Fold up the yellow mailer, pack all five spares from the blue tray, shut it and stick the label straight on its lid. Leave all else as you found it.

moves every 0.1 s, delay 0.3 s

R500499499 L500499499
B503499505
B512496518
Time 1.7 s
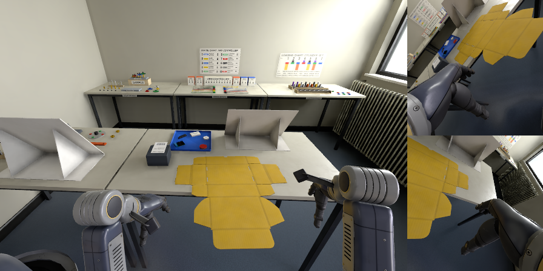C530 R584613337500600500540500592096t515488623i521606624m504606625r487607622l472604602e567622265 L462626331500600500460500408096t515512623i521394624m504394625r487393622l472396602e455641272 E523530

B524492535
R502502502 L502501502 B534489550
B541488559
B544487564
B544487564
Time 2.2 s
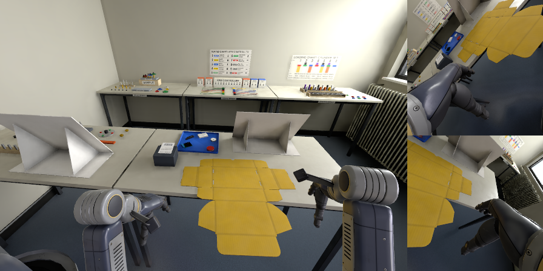C530 R585613338500600500540500592096t515488623i521606624m504606625r487607622l472604602e568622267 L462626332500600500460500408096t515512623i521394624m504394625r487393622l472396602e456641275 E523530

B540488559
B532491549
B522494534
B511497517
hold
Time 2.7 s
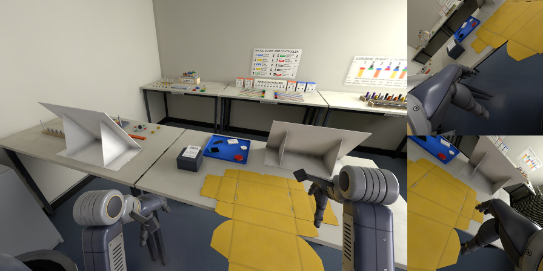C530 R584614336500600499540501592096t515488623i521606624m504606625r487607622l472604602e566622262 L461626331500600500460500408096t515512623i521394624m504394625r487393622l472396602e454641271 E523530

hold
hold
hold
hold
hold
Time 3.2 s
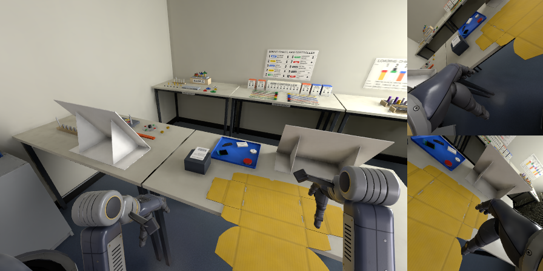C530 R584613336500600500540500592096t515488623i521606624m504606625r487607622l472604602e567622265 L462626331500600500460500408096t515512623i521394624m504394625r487393622l472396602e455641272 E523530

hold
hold
hold
hold
E488512
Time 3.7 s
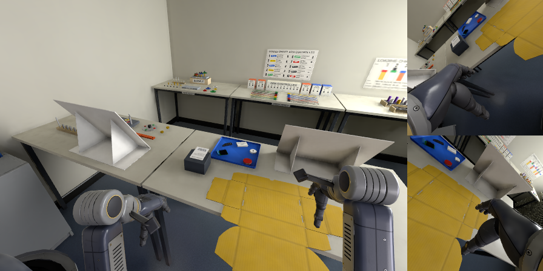C530 R584613337500600500540500592096t515488623i521606624m504606625r487607622l472604602e567622265 L462626331500600500460500408096t515512623i521394624m504394625r487393622l472396602e455641272 E523530

E462536
E433563
E417578
E423572
E449548
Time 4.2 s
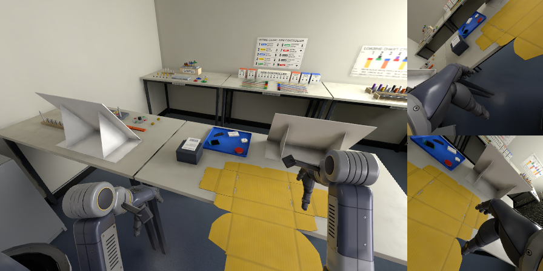C535 R574612344500600500532500595096t515488623i521606624m504606625r487607622l472604602e563620272 L453624328500600500468500405096t515512623i521394624m504394625r487393622l472396602e451639269 E518534

hold
hold
hold
hold
hold
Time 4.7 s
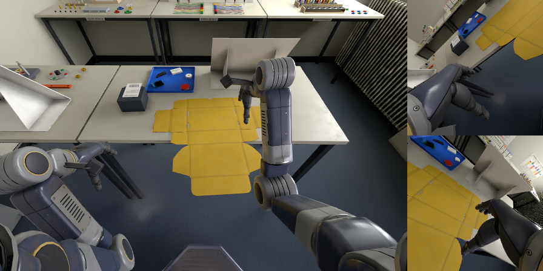C552 R535605365500600500501500600096t515488623i521606624m504606625r487607622l472604602e547614293 L424618312500600500499500400096t515512623i521394624m504394625r487393622l472396602e441633255 E500551

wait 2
Rt517509502i501507497m500503500r500501500
Rt548539497i502520490m500516497r499508497l499502499
Rt560569479i504529482m500529491r498521491l496506496
Rt539589459i505531476m500538481r497526486l492512490
Rt500581455m500530481r496527481l491514487
Rt481551470m501516488l492513486
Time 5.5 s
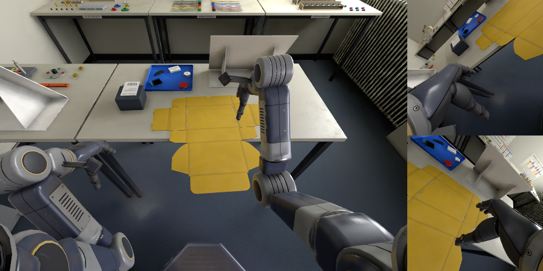C552 R534605365500600500500500600094t548508624i522617619m504616624r487611620l471605602e546614293 L423618312500600500500500400096t515512623i521394624m504394625r487393622l472396602e441633255 E500552

Rm501507493r498510491l495509490
Rt488508497i500504495r499505495
Rt493504499
Lt517491502i501493497m500497500
Lt548461497i502480490m500484497r499493498l499498499
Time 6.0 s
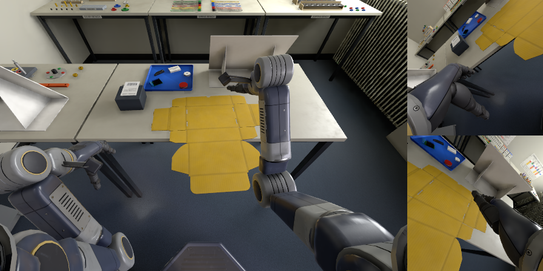C552 R534605365500600500500500600031t562600577i526640602m504651604r483642600l462619590e546614293 L423618312500600500500500400096t515512623i521394624m504394625r487393622l472396602e441633255 E500552

Rt501500500 Lt560431479i504471482m500471491r498479491l496494496
Rt500501499 Lt539411459i505469476m500462481r496474486l492488490
Rt501500499 Lt500419455m500470481r496472481l491486487
Lt481449470m500484488l492487486
Lt482478488i501497496r499494495l495493493
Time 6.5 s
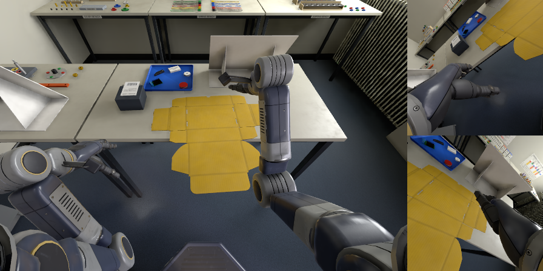C552 R534605365500600500500500600028t556603576i526640601m505653602r482645597l461620589e546614293 L423618312500600500500500400087t561480621i523377616m504378623r487385619l471394601e441633255 E500552

Rt499500500 Lt491496500i501499499m501509507r500503502
Lt493505509i502508507m501550522r501525515l500506505
Lt488513515i503517513m501598501r504576512l506544517
Lt480518515i502520514m501596458r507598474l515577496
Lt478516509i501516510m501560442r506574442l515573462
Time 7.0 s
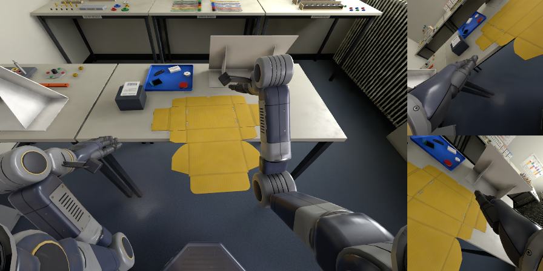C552 R534605365500600500500500600028t556604575i526640601m505653602r482645597l461620589e546614293 L423618312500600500500500400027t560400577i527361603m504355610r483362604l461380589e441633255 E500552

Li500508504l519537452
Lt493504500l507506470
Lt499503501i500501500m500500493r500499494l499499488
Lr500500498l500499496
L502499502501501500500t500502501r500500498l500499497
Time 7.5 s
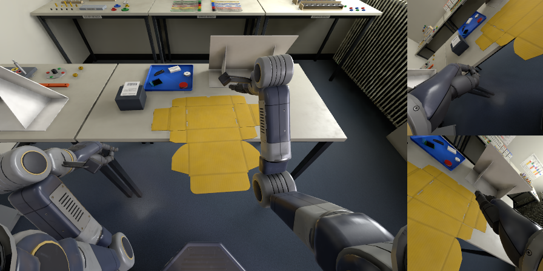C552 R534605365500600500500500600028t555604575i526640601m505653602r482645597l461620589e546614293 L423618312500600500500500400000t534419594i529388621m506460571r490463566l479464567e441633255 E500552

L505497508502504500500t500501500i501497498
L510495517503509499500t499500500i501497498l500500499
L516494525505513498500e491497511
L522492532506516498500e487496513
L528489537507519497500e485494517
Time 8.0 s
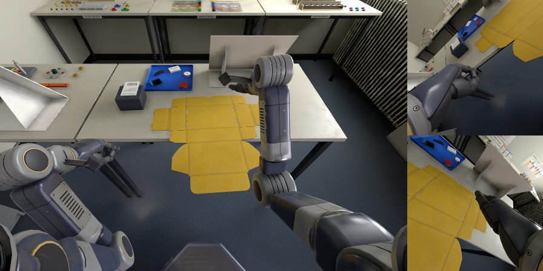C552 R534605365500600500500500600028t555604575i526641601m505653602r482645597l461620588e546614293 L425617315500600502495502400000t533422595i528393624m506460564r490463559l478462555e440633256 E500552

L535487540508523496500e484491520
L541487540508525496500e481489521
L546488537506525495500e479487523
Rl499502497 L549490533504525494500e477484524
L550494529502524493500e475481524
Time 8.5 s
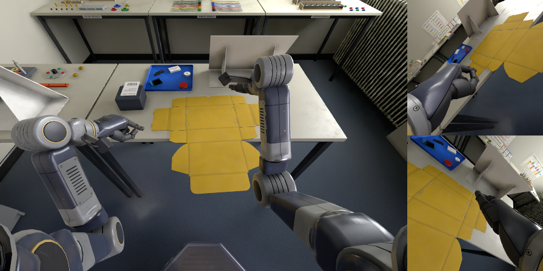C552 R534605365500600500500500600028t555604575i526641601m505653602r482645597l461621588e546614293 L440612335508599512460514409000t532422595i528394624m506460564r490463558l478463555e433630265 E500552

L547498525500522492500e474478523
L541503522497518492500e474475522
L532508520494513493500e473472521
L522513520492508494500e474470519
L511516521491503494500e475468517
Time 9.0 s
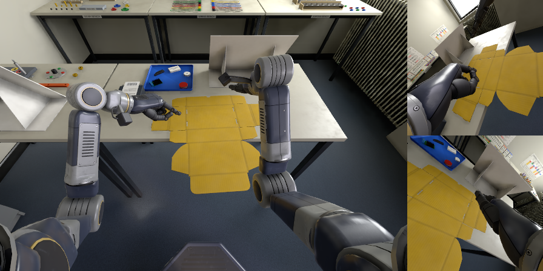C552 R534605365500600500500500600028t555604575i526641601m505653602r482645597l460620588e546614293 L465609350523597508429522433000t532422595i528394624m506460564r490463558l478463555e420619278 E500552

L499518523491499495500e476467514
L488518526492494497500e478466512
L478517528493490498500e481467510
L471516528494488499500e484469508
L466513527496486501500e487472506
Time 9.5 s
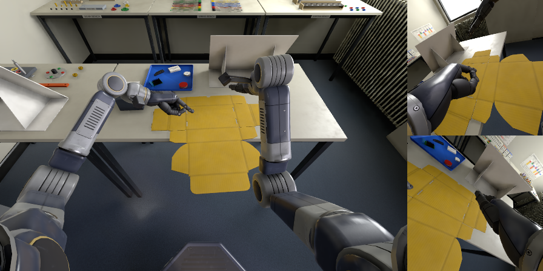C552 R534605365500600500500500600028t555604575i526641601m505653602r482645597l460620588e546614293 L475617362533594489423520440000t532422595i528394624m506460564r490463558l478463555e406602288 E500552

L464509525498486502500e489475504
L466506521499488501500e491477504
L470503517499490501500e495484503
L477500512500492502500e497488503
L487500507e499492502
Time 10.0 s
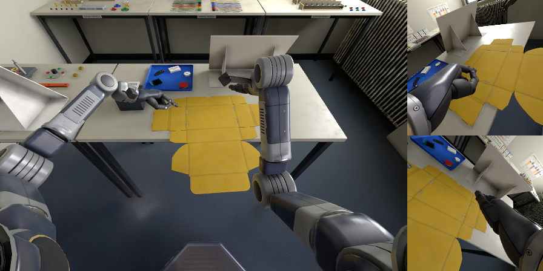C552 R534605365500600500500500600028t555604575i526641600m505653602r482645597l460620588e546614293 L457625378536593488440512421000t532422595i528394624m506460564r490463558l478463555e397586292 E500552

L495499502501498501500
L501499499
hold
hold
hold
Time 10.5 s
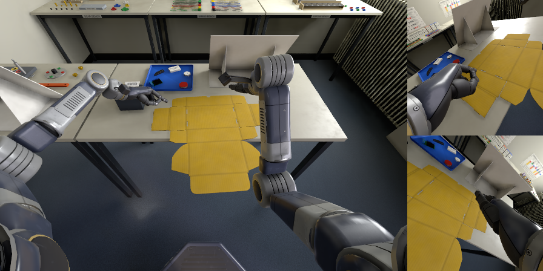C552 R534605365500600500500500600028t555604575i526641600m505653602r482645597l460621588e546614293 L448626384535593491448512415000t532422595i528394624m506460564r490463558l478463555e395580292 E500552

hold
L501499498
L502498497
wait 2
R504513474503495501500 L500506499
R507527448506490502500 L501513499
R509532438507489502500 L502515498
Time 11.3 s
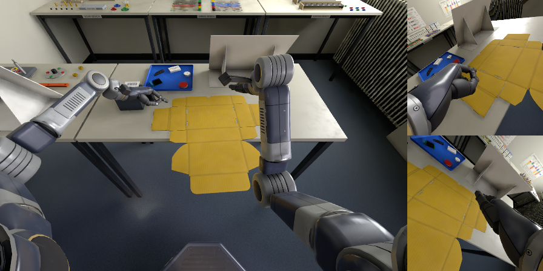C552 R534605365500600500500500600028t555604575i526641600m505653602r482645597l460621588e546614293 L448626383535593491448512415000t532422595i528394624m506460564r490463558l478463555e394580292 E500552

R508532439507489502500 L501514498500500500500
R508531442507489503500 L501514499
R507530444506489503500 L501514500
R507529447506490502500 L500514499500500500500
R507528449506491502500 L500513499
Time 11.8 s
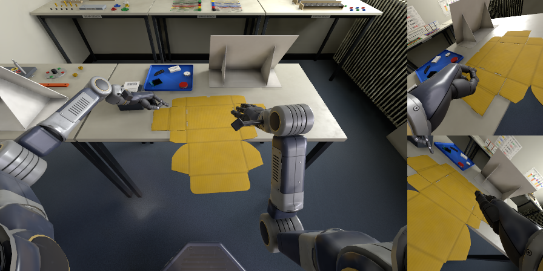C552 R536618342497599510485490598028t555604575i526641600m505653602r482645597l460621588e550631265 L448632383535593491448511415000t532422595i528394624m506460564r490463558l478463555e396583292 E500552

R506527449505491502500l500502497 L500512499e504503502
R506527449505490502500 L500512499
R507528449505490502500e478453426 L501513499
R507530447506490502500e478446435 L501514499
R506533445507489502500e489444447 L500514500
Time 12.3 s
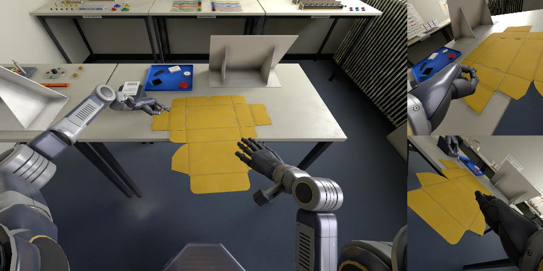C552 R539632316490597520469478592028t555604575i526641600m505653602r482645597l460621588e549628213 L448639384536593491448511415000t532422595i528394624m506460564r490463558l478463555e398587293 E500552

R506536451507489503500e499458465 L500513499
R506538463507490503500e503479485 L501512499
R503541480507490504500 L501509500
R500544493506491504500 L501507500
R499547502506491504500 L501506499
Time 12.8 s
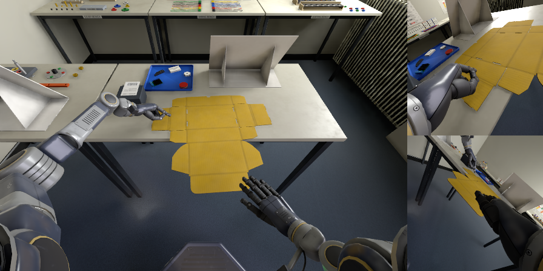C552 R543649288482594529453466581028t555604575i526641600m505653602r482645597l461621588e542601181 L448647384536593491448511415000t532422595i528394624m506460564r490463558l478463555e401591293 E500552

R499544506506492505500 L500504499
R500527504 L500502499
R499508500501498501500
R499500499
hold
